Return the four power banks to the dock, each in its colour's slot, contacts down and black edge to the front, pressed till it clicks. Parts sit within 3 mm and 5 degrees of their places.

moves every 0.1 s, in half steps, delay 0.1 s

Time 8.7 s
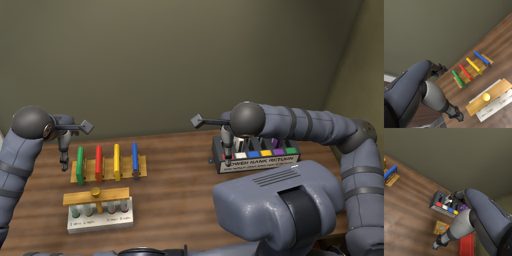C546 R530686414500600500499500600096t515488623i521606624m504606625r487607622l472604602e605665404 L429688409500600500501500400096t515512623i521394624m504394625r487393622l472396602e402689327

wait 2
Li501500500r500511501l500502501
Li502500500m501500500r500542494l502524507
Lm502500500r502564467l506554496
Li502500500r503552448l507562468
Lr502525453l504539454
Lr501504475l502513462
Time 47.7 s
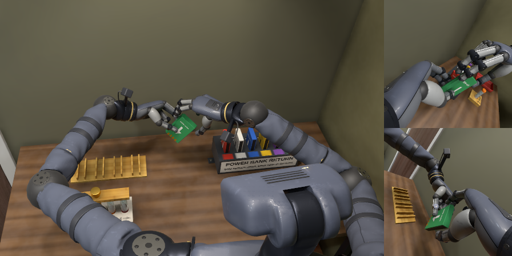C546 R505703450456587524425450543063t515507625i524585625m506586625r490541565l479540559e612699394 L496712455578547458451502413010t514464623i523439625m504440624r490457556l478458551e423691379

Rt500509500i500495500m500501500
R500500500t500503500i500499500m500503500
Rt501513499i499493499m500492498r500500499l500500499
Rt502528494i498484497m500482496r500500497l500500497 Lt502474489i498515494m501515493
Rt504540488i498477495m499477494l501500497 L498498500t500491497i499505498m501505498
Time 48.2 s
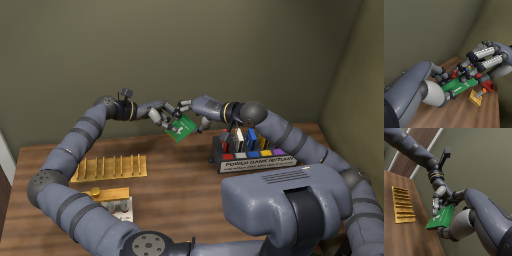C546 R505703450456587524425450543049t515515624i524578625m506580625r490541564l478540558e612700394 L496712455577547458451502413010t514464623i523440625m504440624r490457556l478458551e423691379

Rm500480494r500500497 L498496502t500501500i500499500m500499500
Rt503537489r500500497l501501498 L500498502t500502500i500498500m500498500
R502498498t502531492i497482497m501483496l500500498 Lt500502500i500497500m499497500
R511492498498502500500t502524495i497486498m500486497r500500497l500500498 L496498501t500503500i500496500m499496500
R521482498498504500500t502518497i498489499m500490498l500500498 L491496504t501514500i501488501m501488501r500500503l500502504
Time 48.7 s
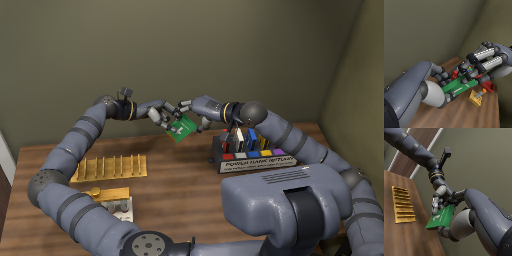C546 R506703450457587524425451544047t515515624i525577625m506578625r490541560l479540555e613699394 L496712455578547458451502413017t514468624i523436625m503436625r490457556l478458551e423691379

R551478503495512497500t501513498i498492499m500493499r500501497l500501498 L484488509t501513500i501491500m502490500r500501504l500501503
R579480511489522494500t501509499i498494499m501495499l500501498 L477482513t501509500i501493500m503493500r500502507l501502506
R604484521486530491500t500507499i498495499m501496499l500501498e559472491 L472478514501498504500i500498500m502498500r500501504l500500503
R607492526484532488500t500509499i499494499m501495499r499501499e558470488 L473476512503498507500r499499504l500500503
R568498517490520492500t501515498i499492499m501493499 L482484506503498507500r500500502l500500502
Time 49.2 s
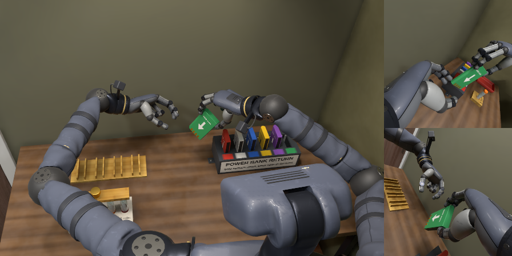C546 R528699454468592523433461563049t515513624i524577625m506578625r490542557l478541552e625694392 L489707459577550459452502412039t515480624i524426625m506426625r490459563l478460557e423689380

R521498505t501522496i498489498m501490498 Lr500500502
Rt502524496i498488498m500489498r500501499 L498500500
Lr500501501l501500501
Rt502521497m500490498 Lr500501501
Rt502519497i498489498m501491498l500501500 Ll500501501
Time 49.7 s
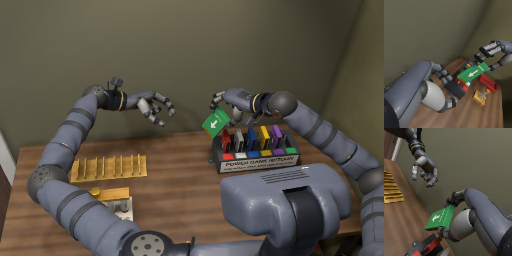C546 R531699455470593522434463566048t515514624i524577625m505578626r490543556l478541551e627693392 L488706459576551460453502412039t515480624i523426625m506426625r490459565l479460559e423688380

Ri498490499 Lr500500501l500501501
Rt501518498m501492498 L502500498
Rt501517498i498491499
Rt501516498m501493498
Rt501516498
Rt501515498i498492498
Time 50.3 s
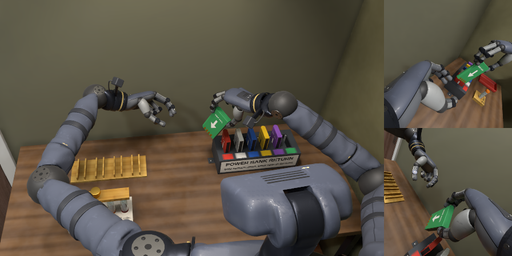C546 R531699455470593522434463566049t515514624i524577626m506578626r490543556l478542551e627693392 L489706459576551460453502412039t515480624i523426625m506426625r490460566l479461560e423689380

Re492514500
Ri498492499m501494499e478538499
Rt501518497i498491499m501493498e466556499
Rt501520497i498490499m501492498e458560497
Re452556494
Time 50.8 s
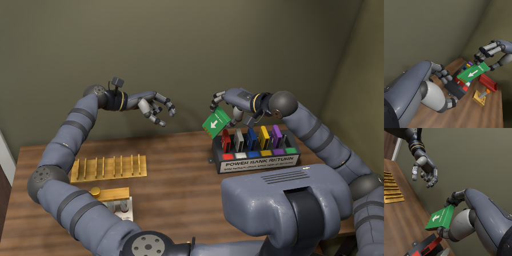C546 R531699455470593522434463566049t515514624i524577626m506578625r490543556l478542551e622701392 L489707459576551460453502412039t515480624i523426625m506426625r490460566l479461560e423689380

Rt501518497e446552492
Re443550491
Re443544489
Rt501517497i498491498
hold
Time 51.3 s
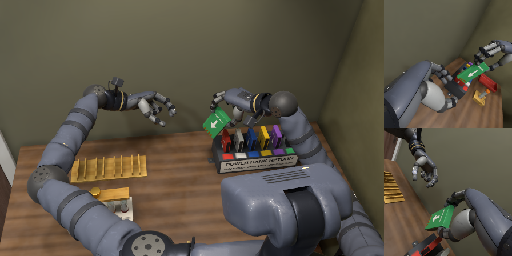C546 R531699455470593522434463566048t515514624i524577626m506578625r490543556l478542551e607715389 L489706459576551460453502412039t515480624i523426625m506426625r490460566l479461560e423688380

Rt501516498m500493498
Rt501518498
Rt501520497i498490499m501492498
R512498503498504500500t501521497m501491498 L500498498502500502500
R559498513491518494500e554470506 L499488494504496511500
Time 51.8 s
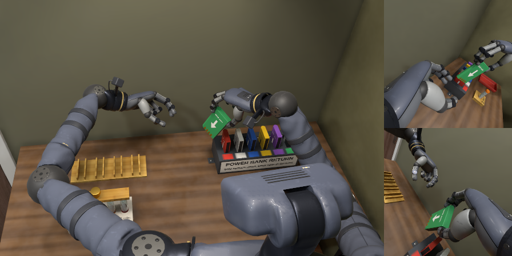C546 R532699455470593522435463567048t515514624i524577626m506578625r490543556l478542551e608715389 L489706459576552460453502412039t515480624i523426625m506426625r490460566l479461560e423688380

R605498525484530488500t501520497e595442507 L502480490507490522500
R628496532482536488500t501519497m501491498e585444503 L510478482509488533500
R628494532482538488500t502518497m501492498e556458498 L518478475510488537500
R621496535480536487500t502517497e539464498 L518478475512486539500
R619496537481536485500t501517498 L518480475512486539500
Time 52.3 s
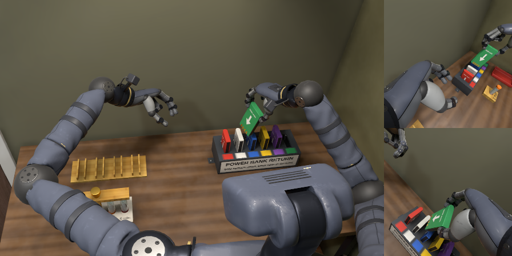C546 R561699462485598515454480587048t515514624i524577626m506578625r490543556l478542551e624705390 L491702455563572471461497408039t515480624i523426625m506426625r490460566l479461560e419682375

R621500535483536486500t501516498i498491499 L520482474512486539500
R618504532484534488500 L523480472512486539500
R597520526486528491500 L524480473512486539500
R567534521490520492500 L524482477510488537500
R532554511495510495500t501516498m501493499 L517484479509490533500
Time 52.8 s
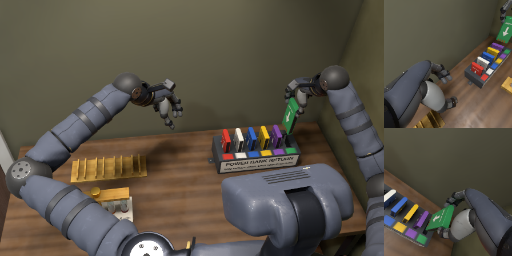C546 R590702470498600501481498598048t515514624i524577626m506578625r490543556l478542551e632697389 L496698449535593487475496403039t515480624i523426625m506426625r490460566l479461560e418673374

R507562504498504498500 L512488484508490526500e513472513
R498550500t501515498 L508490490506494518500
R498528500i498492498 L506494493504496511500
R498512500 L503498495
Rt501514498m501494498
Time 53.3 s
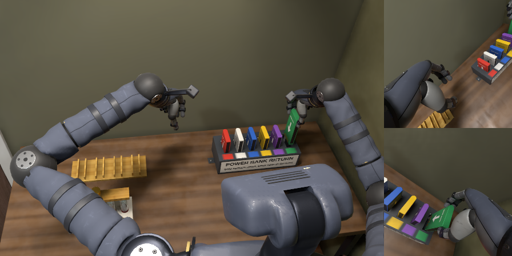C546 R593714471500600500484500599049t515514624i524577625m506578626r490543556l478542551e633703386 L498696446518598495483498401039t515480624i523426625m506426625r490460566l479461560e421667377

Rt501516498m501493498
Rt501518498i498491499m501492498
Rt502520497i498490499
Rt502521497m500491498
Rt502520497i498489498 L498500500
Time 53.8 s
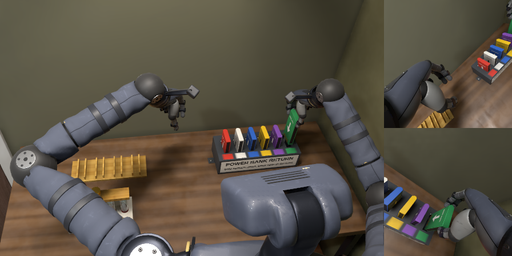C546 R593714471500600500484500599048t515514624i524577626m506578625r490543556l478542551e633703387 L498696446518598495483498402039t515480624i523426625m506426625r490460566l479461560e421667377

Rt501518497
Ri498490498m501492498
Rt501517497
Rt501517498
hold
Rt501518497
R498500502497500497500
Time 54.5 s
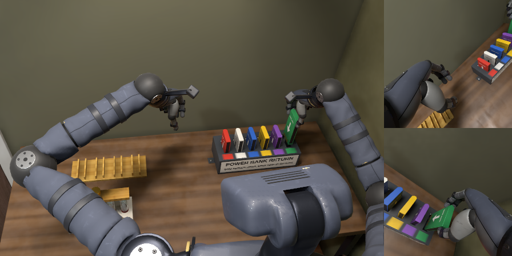C546 R593714471500600500484500599048t515514624i524576625m506578625r490543556l478542551e633703386 L497696446518598495483498402039t515480624i523426625m506426625r490460566l479461560e421667377

R495506503
R495514503
R500522500
R500524498
R500530498
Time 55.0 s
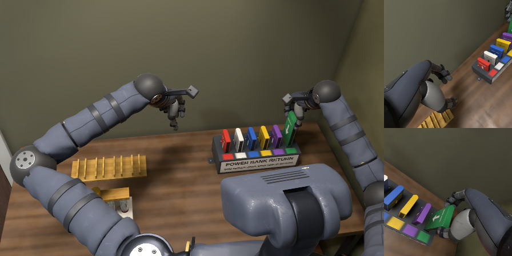C546 R592718472501600498484502599048t515514624i524577625m506578625r490543556l478542551e632704387 L497696446518598495483498402039t515480624i523426625m506426625r490460566l479461560e421667377

R498538498
R498544498
R500546498
R502540500
R500530500
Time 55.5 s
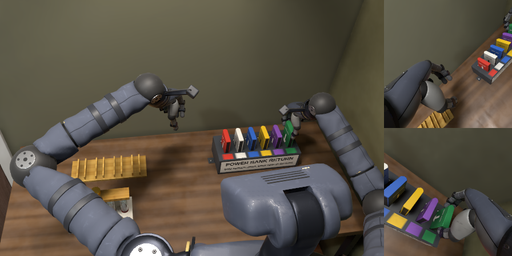C546 R592729472501600498484502599048t515514624i524577625m506578625r490543556l478542551e633710384 L497696446518598495483498402039t515480624i523426625m506426625r490460566l479461560e421667377

R500520500
R500514498
R500512498
Rt502519497i498489498m501491498
R500506500498498500500t502520497m501490498 L500502502
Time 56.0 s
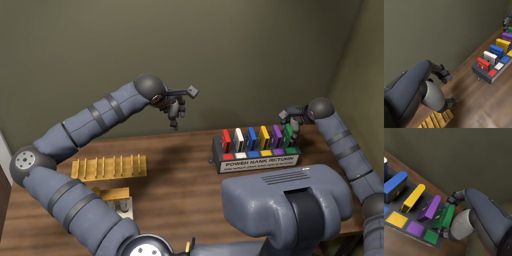C546 R592732472501600499484501599048t515514624i524577625m506578625r490543556l478542551e633712383 L497696445518598495483498402039t515480624i523426625m506426625r490460566l479461560e421667377

R500498500t502521497i498488498
R500494500
R498492500e504490501
Rt501520497
hold
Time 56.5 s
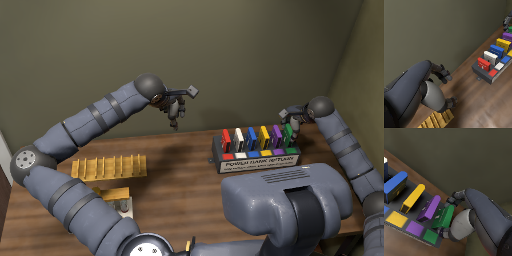C546 R592732472501600498484502599048t515514624i524577625m506578625r490543556l478542551e633711383 L497696446518598495483498402039t515480624i523426625m506426625r490460566l479461560e421667377

Rt501518497i498490499m501491498
Rt501517497m501492498
Rt501516498i498491499
Rt500508499i499496499m501496499
R500496498t500499500i500500499m500501500
R500498498t500499500i500502500m500502500
Rt500497500i500503500m500503500
R500492498t500497500i500504500m500504500
R500482498t500492500i500509500m500508500r500499502l500499502
R499460496t500489500i499513500m500513500r500497504l500499503
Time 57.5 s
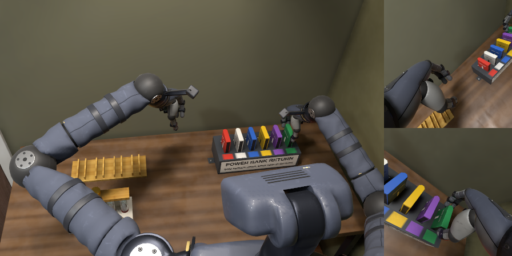C546 R592730472501600498484502599059t515509624i524583625m506584626r490543557l478542551e633710384 L497696446518598495483498402039t515480624i523426625m506426625r490460566l479461560e421667377

R497436495m501510500r500498506l501498505
R486416489r500499503l501499503
R468410477r500500502
R454414465r500500502l500500502
R446422455
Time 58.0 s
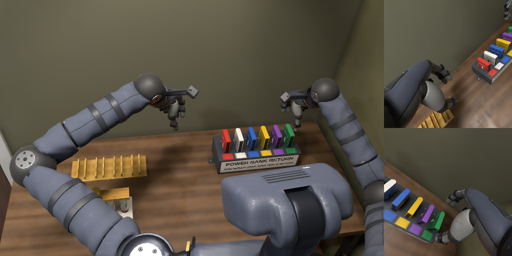C546 R587711468501600498484502599078t515500624i523593625m507593626r490540562l479540556e632702387 L497696446518598495483498402039t515480624i523426625m506426625r490460566l479461560e421667377

R451438461r500500502
R465460474r500500502l500500502
R483480486r500500502
R495492495r500500502 L502500500
Rl501499501
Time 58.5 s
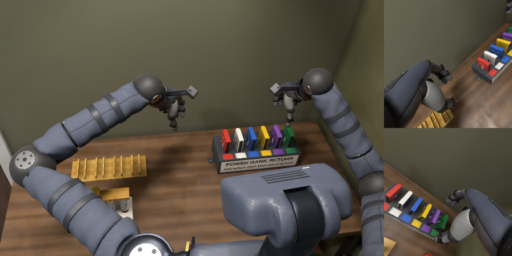C546 R578699460501600498484502599079t515500624i523593625m507594626r490540565l478540559e628696391 L497696446518598495483498402039t515480624i523426625m506426625r490460566l479461560e421667377

hold
hold
hold
hold
hold
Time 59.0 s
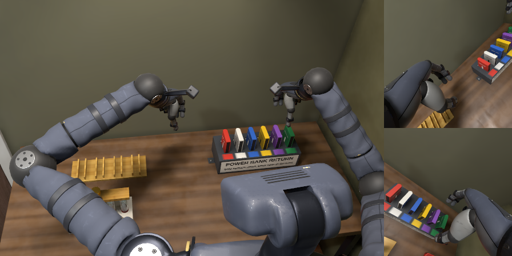C546 R578699460501600498484502599079t515500624i523593625m507594626r490540566l479539560e628696391 L497696446518598495483498402039t515480624i523426625m506426625r490460566l479461560e421667377

hold
R500500500
hold
